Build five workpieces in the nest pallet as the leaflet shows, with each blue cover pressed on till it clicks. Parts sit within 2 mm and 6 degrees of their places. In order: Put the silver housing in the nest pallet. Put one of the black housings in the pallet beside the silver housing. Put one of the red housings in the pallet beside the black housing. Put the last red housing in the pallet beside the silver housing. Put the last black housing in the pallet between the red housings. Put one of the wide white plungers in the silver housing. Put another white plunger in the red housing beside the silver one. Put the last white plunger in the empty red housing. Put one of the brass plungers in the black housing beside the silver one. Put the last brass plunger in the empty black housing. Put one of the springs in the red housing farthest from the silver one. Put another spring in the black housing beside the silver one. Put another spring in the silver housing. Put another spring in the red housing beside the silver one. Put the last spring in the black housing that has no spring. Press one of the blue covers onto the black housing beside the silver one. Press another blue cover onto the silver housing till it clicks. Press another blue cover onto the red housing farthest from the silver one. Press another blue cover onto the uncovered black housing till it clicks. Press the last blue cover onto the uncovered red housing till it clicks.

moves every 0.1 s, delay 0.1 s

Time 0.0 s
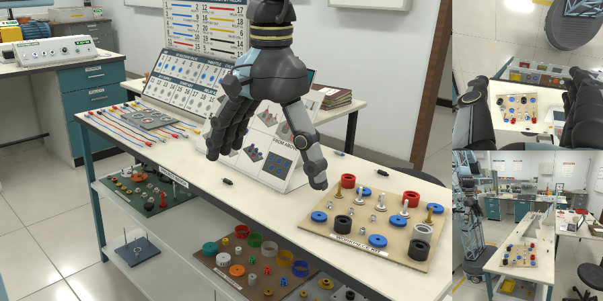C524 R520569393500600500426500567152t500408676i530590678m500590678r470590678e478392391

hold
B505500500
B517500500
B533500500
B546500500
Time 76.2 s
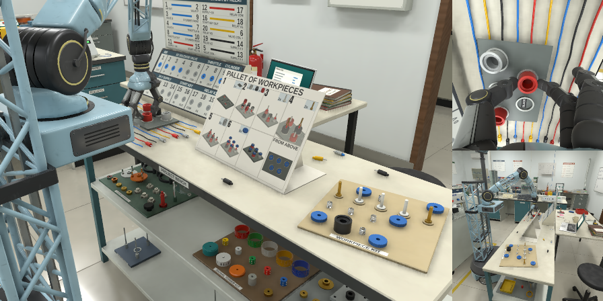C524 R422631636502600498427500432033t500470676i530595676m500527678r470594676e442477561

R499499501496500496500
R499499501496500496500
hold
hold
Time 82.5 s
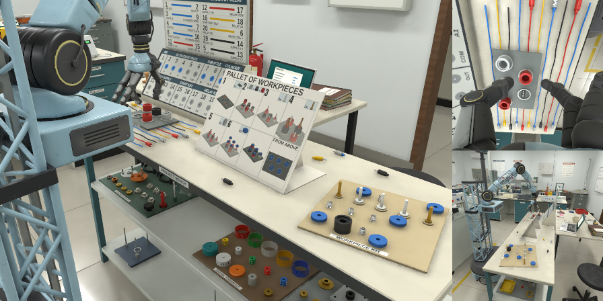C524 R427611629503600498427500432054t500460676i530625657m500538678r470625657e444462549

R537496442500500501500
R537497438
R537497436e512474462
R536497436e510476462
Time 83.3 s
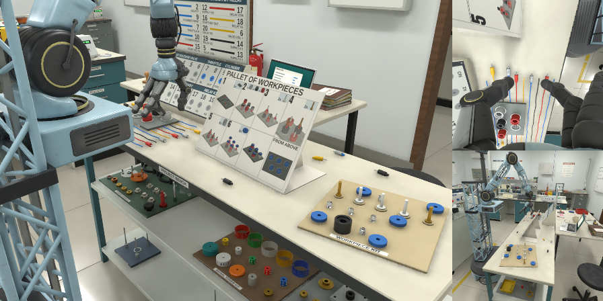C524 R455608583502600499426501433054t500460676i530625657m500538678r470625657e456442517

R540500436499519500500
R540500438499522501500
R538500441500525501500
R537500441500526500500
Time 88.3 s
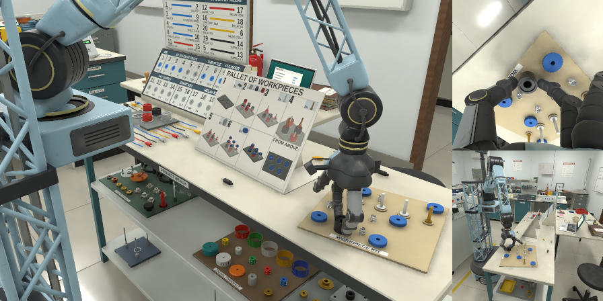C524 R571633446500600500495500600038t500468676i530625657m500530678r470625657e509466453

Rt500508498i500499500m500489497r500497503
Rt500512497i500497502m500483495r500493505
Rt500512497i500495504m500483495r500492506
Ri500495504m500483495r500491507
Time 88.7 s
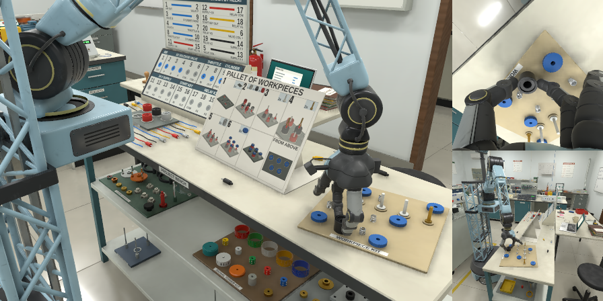C524 R571633446500600500495500600035t500470675i530616664m500528677r470623659e509466453

Ri500496503r500493505
Rr500497502
Ri500498501r500499501
hold
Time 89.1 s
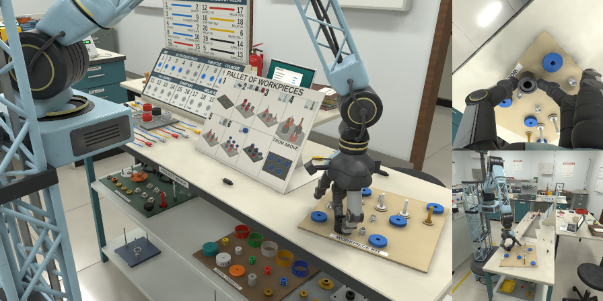C524 R571633446500600500495500600034t500470675i530610669m500528677r470607671e509466453

hold
R500497500i500496502r500501499
R500494499i500495503
R500488499i500494503
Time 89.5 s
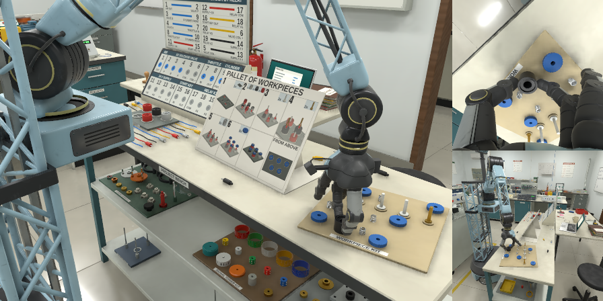C524 R571633446500600500495500600034t500470675i530608670m500528677r470607671e509466453

R500482499i500495503e491488504
R500474501
R499469502i500496502
R493463505500499500500
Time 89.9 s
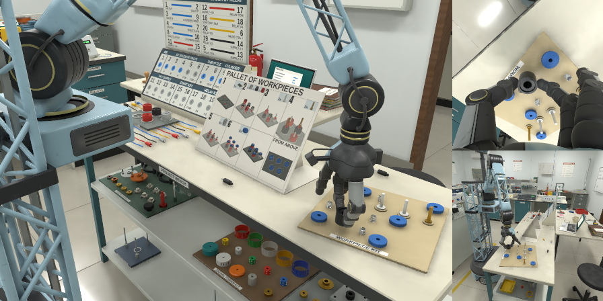C524 R571627445500600500495500600034t500470675i530602673m500528677r470603673e506461454

R484462510500497500500
R470467518500494500500i500498501
R458476526500491500500
R450487535500489501500
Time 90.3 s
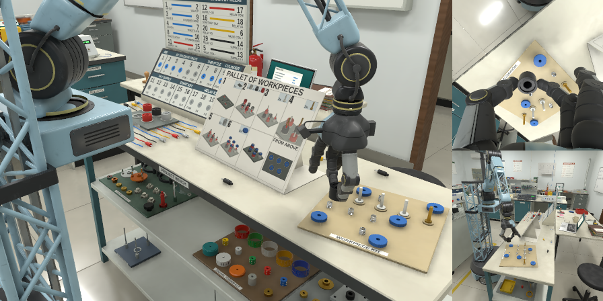C524 R565611450501600500490500600034t500470675i530598675m500528677r470603674e494450456

R447494543500488501500
R447499552500487501500
R447500556500486501500
R447500558500485501500e475487530
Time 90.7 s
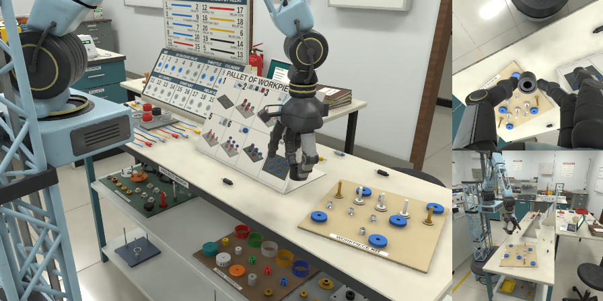C524 R546607464501600500476500597034t500470675i530597676m500528677r470603674e482440463

R448499559500484501500e475488531
R449497561500484501500
R450496563500483500500
R451498562501483500500
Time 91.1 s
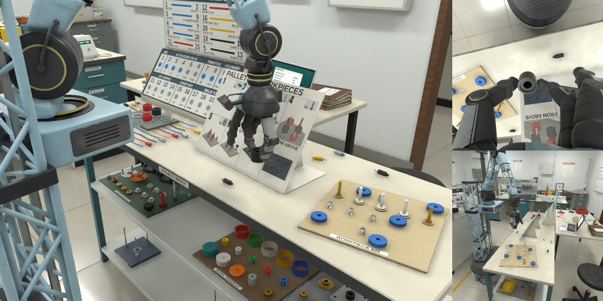C524 R521607492500600500453500588034t500470675i530597676m500528677r470603674e471435476

R452499562501483501500
R453498560500483501500
R454497560500483501500
R453498561501483501500
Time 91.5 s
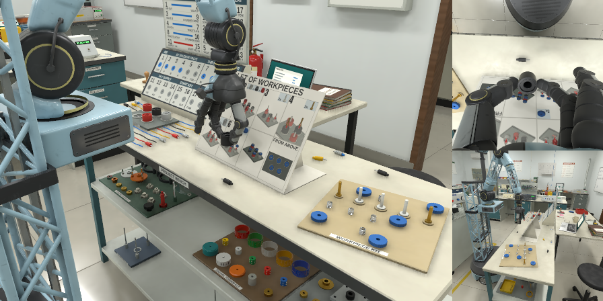C524 R501606518501600500432501574034t500470675i530597676m500528677r470603674e461432488

R454499561501483501500
R455501562501484501500
R455502564501485501500e483506535
R456501564501487500500e482507536
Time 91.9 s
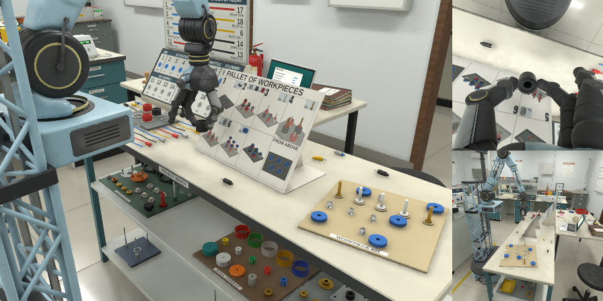C524 R482606543500600500416500555034t500470675i530597676m500528677r470603674e454433500

R454500565501487500500e482509534
R453501564500488500500e483511533
R455503561500489501500e485514534
R457504563501491501500
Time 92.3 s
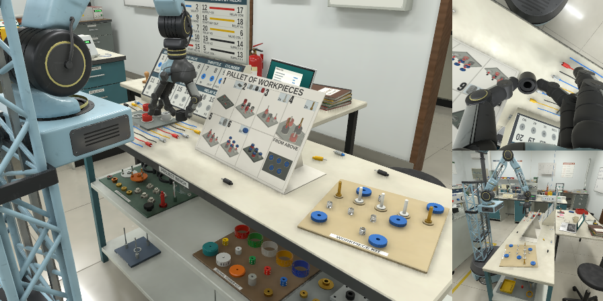C524 R465606567501600500408501540034t500470675i530597676m500528677r470603674e446436515

R457504565501494501500
R457503565501497500500
R456502565
R456502566
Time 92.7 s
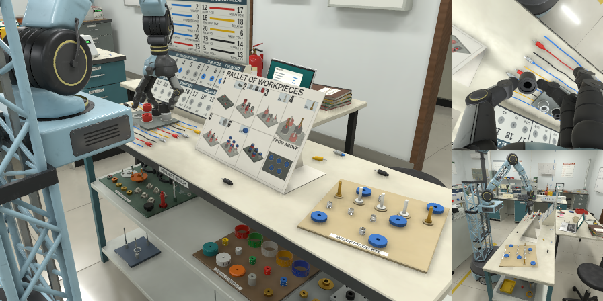C524 R445608597500600499404500529034t500470675i530597676m500528677r470603674e439444531

R457503566
R458504564
R458504561e476529534
R463503556
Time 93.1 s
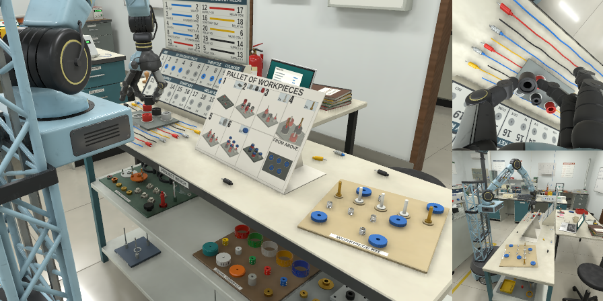C524 R427609624500600499404500529034t500470675i530597676m500528677r470603674e430455546

R469504550
R477514540
R481526530
R487533519
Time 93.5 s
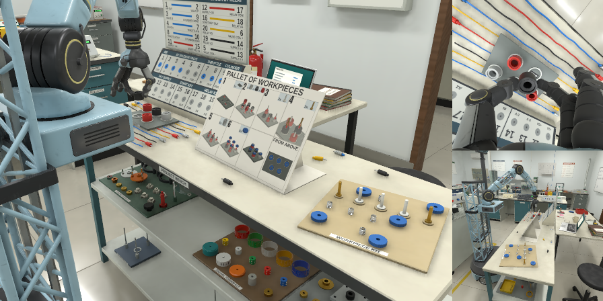C524 R414611644500600499404500529033t500470675i530597676m500528677r470603674e422467559

R492533509
R498527503
R500521501
R501513500
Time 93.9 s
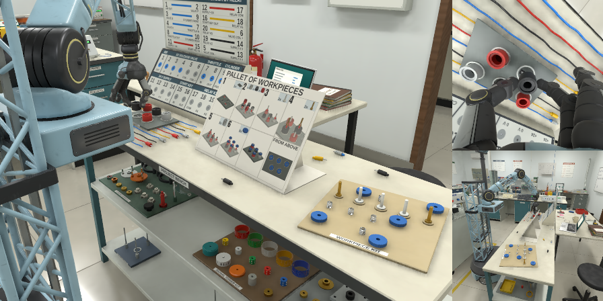C524 R408625651500600499404500529033t500470675i530597676m500528677r470603674e420478566

R501509499
hold
R501501499
hold
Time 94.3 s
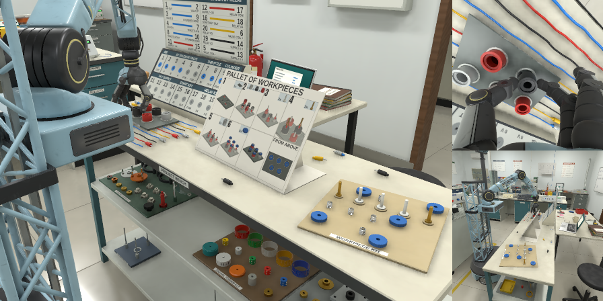C524 R409629651500600500404500529033t500470675i530597676m500528677r470603674e420481568

hold
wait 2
R501501499
R502502498
R503502498
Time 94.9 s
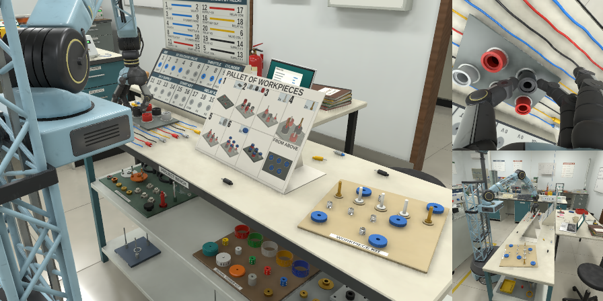C524 R409629651500600500404500529033t500470675i530597676m500528677r470603674e420480568

R502501499
hold
hold
hold
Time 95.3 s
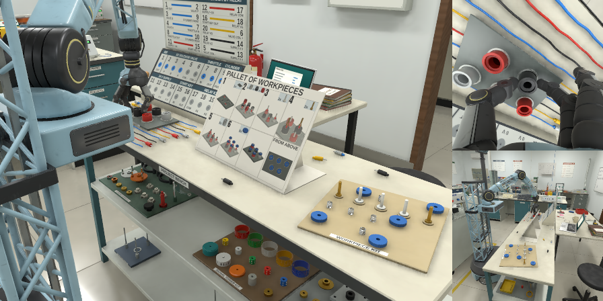C524 R410630650500600500404500529033t500470675i530597676m500528677r470603674e421481568

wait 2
R501500499
R501501498
R501502499
R500502499
R500502500
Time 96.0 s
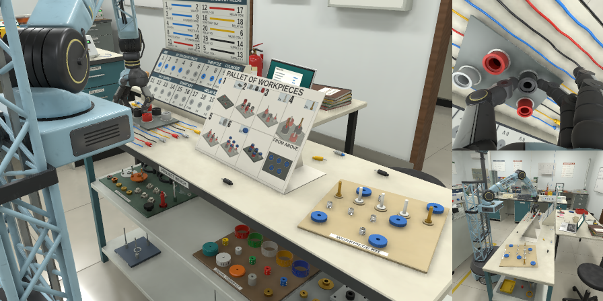C524 R410631650500600500404500529033t500470675i530597676m500528677r470603674e421481568

R501502499
R501503499
R501503500
hold
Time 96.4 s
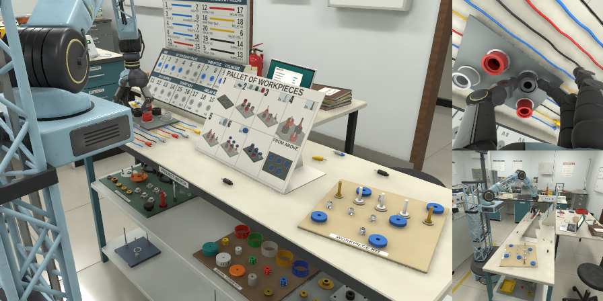C524 R410631650500600500404500529033t500471675i530597676m500528677r470603674e421481568

hold
hold
Rt500505499m500491498r500503498
Rt500499500m500499500r500501500
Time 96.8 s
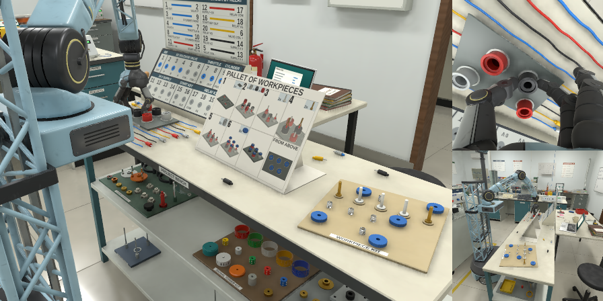C524 R410632650500600500404500529033t500471675i530597676m500528677r470603674e421482568

Rm500501500
Rt500499500
Rt500499500
Rt500498500i500502499m500500499
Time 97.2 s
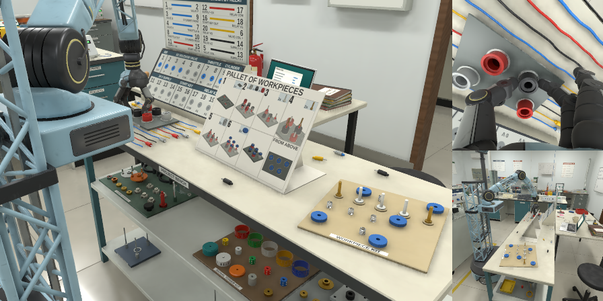C524 R410632650500600500404500529038t500469675i530597676m500531678r470603673e421482568

Rt500494500i500505497m500504500r500503499
Rt500492500i500515491m500508500r500512492
Rt500493500i500520487m500509500r500512492
Rt500495500m500504500r500508494
Ri500514490r500510492
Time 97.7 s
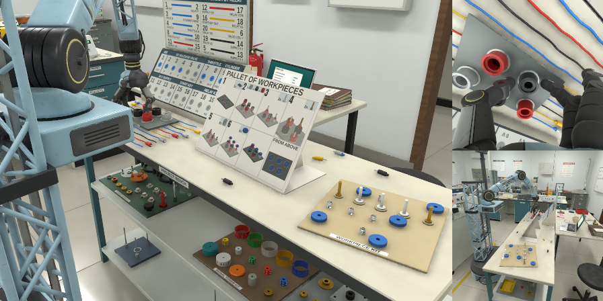C524 R410632650500600500404500529052t500462676i530613666m500538678r470613667e421482568

Ri500509493r500510492
Ri500506495
Rr500505496
Ri500501499r500503497
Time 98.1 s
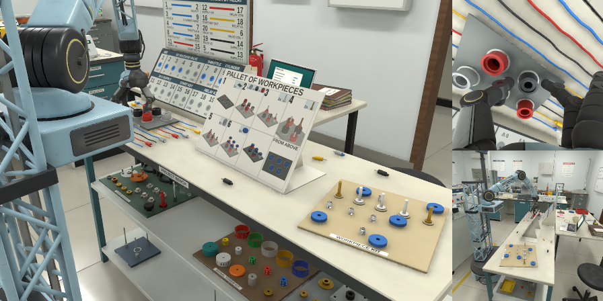C524 R410632650500600500404500529053t500461676i530624658m500538678r470622659e421482568

hold
hold
R500498500
R500494500
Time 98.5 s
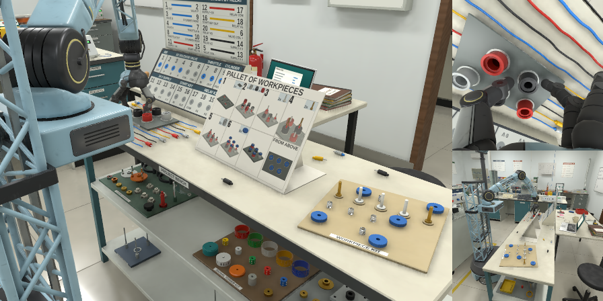C524 R410632650500600500404500529053t500461676i530624657m500538678r470625657e421482568

R500487499
R500479498
R501471498
R503466496
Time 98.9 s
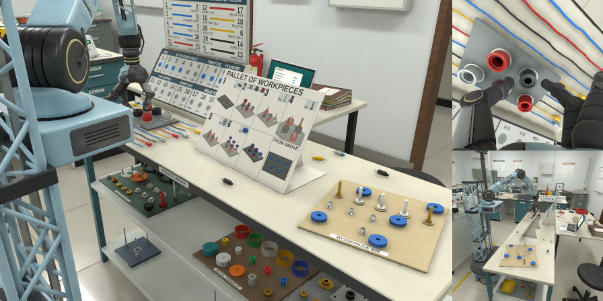C524 R410626650500600500404500529053t500461676i530624657m500538678r470625657e421478566

R509463487
R516464474
R525473460500502500500e510464470
R532485450499503500500t500501500m500499500e513466469
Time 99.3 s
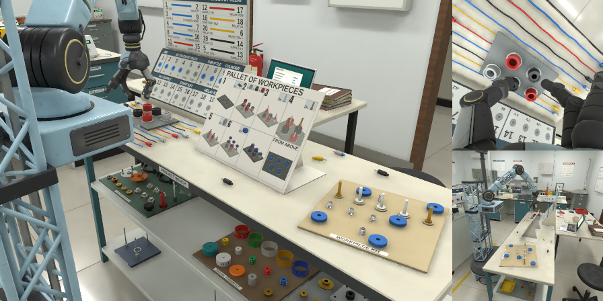C524 R414611642500600501404500530053t500461676i530624657m500538678r470625657e423466558

R540494442499505500500m500498500r500499501e518469468
R546498436499507500500t500505499i500497503m500493499r500496504e521470466
R549498430499508500500t500502500i500500499m500498500r500500501e521471464
R549497428499508501500i500500499m500498500e521473463
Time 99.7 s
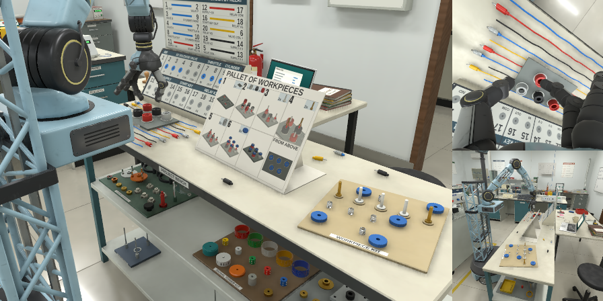C524 R432608617500600501407500537048t500463675i530623658m500534677r470624658e430452544

R548498429499509501500t500505499i500499501m500493499r500499501e520476463
R548499430499510500500t500502501i500502499m500498501r500501499e519480464
R548500430499511500500t500501500m500498500e520482465
R549500429499511500500t500504500i500497502m500495499r500499501
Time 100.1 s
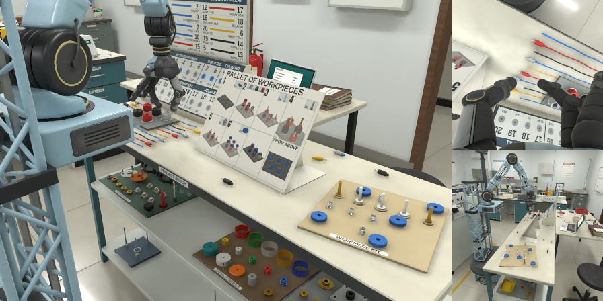C524 R449608591500600501412499548041t500465675i530624658m500530677r470623659e439442528

R549500428499511500500t500502500i500500499m500499500r500502498
R549500428499512500500i500501499m500498500r500501498
R550500427499512500500t500505499i500502498m500493499r500499500e512490472
R552500426499512500500t500502501i500505495m500499501r500502498e504492480
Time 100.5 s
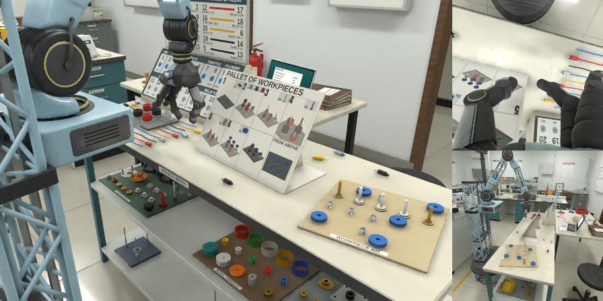C524 R472608558499600501423499563038t500467675i530620661m500529677r470621660e448436512

R553500426499512499500t500501500i500504496m500499500e505495484
R556499426499513499500t500504499i500503497m500496499r500504496e509498487
R555498427499513499500t500502500i500505495m500499500r500505495e511501491
R552498429498513500500t500501500m500499500e512503496
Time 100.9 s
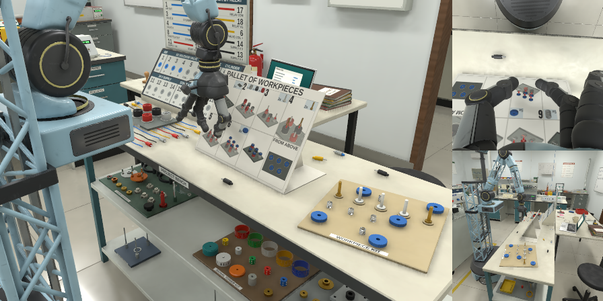C524 R495607526499600502435498576030t500470675i530619662m500525677r470619662e452433503

R548499432498512500500t500504499i500504497m500495499r500504497e514507502
R546501436499511499500t500501501i500506495m500499501r500506495e518511506
R545502438499510499500t500500501e524512503
R545502439499510499500t500503500i500502498m500496500r500501499e531513494
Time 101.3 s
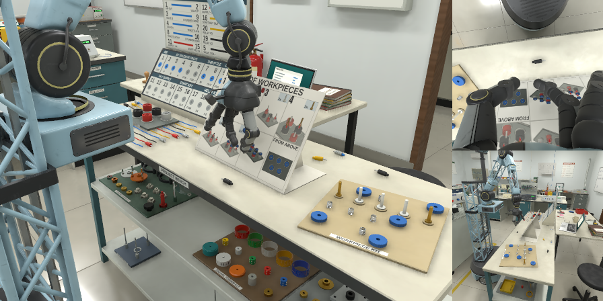C524 R514607498499600501449498586026t500473675i530622659m500522677r470623659e459435501

R547502438499511499500t500501500i500502498m500501500r500501499e534513486
R549501436499511499500t500503499i500501499m500496499
R553500438499511500500t500501501m500503501
R561498444499510500500r500501499e539522486
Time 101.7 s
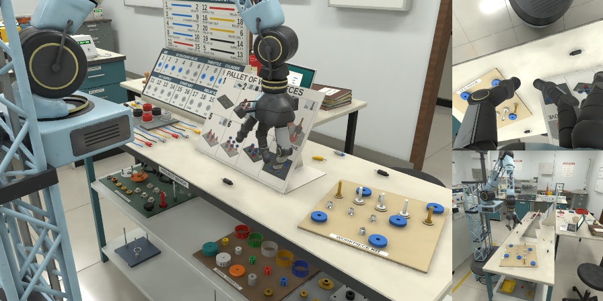C524 R534608472500600501463499593023t500474675i530624657m500521677r470624658e474441495

R570499453499510499500t500500501e542529493
R579502463499509499500e546536495
R585504476499509499500e546542498
R586504494500508499500e542545504
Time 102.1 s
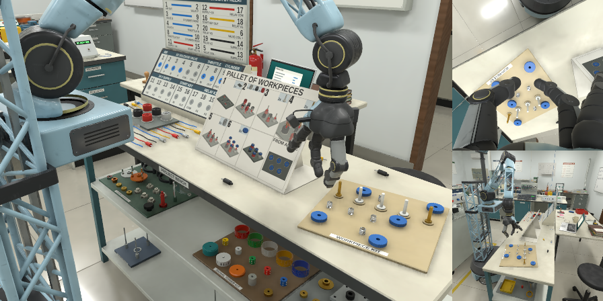C524 R564608453499600500477499597025t500474676i530625657m500523678r470625657e492453490

R580503509500506499500e536544508
R572502516500505498500e531542507
R564505516500503498500
R554510514
